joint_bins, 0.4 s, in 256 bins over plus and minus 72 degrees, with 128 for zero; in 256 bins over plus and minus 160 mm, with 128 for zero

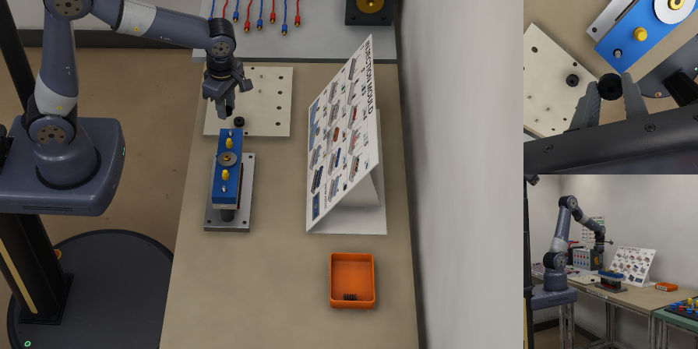R joints -13 23 92 0 65 -141, 458 91 186, 0 0 -100, -44 -90 0, 27. Torso joints 539. Base. Camera 698 -1220 1523, -8 64 -77, 100 8 -4

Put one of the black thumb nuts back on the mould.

133 133 130 128 121 99 40 128 128 128 128
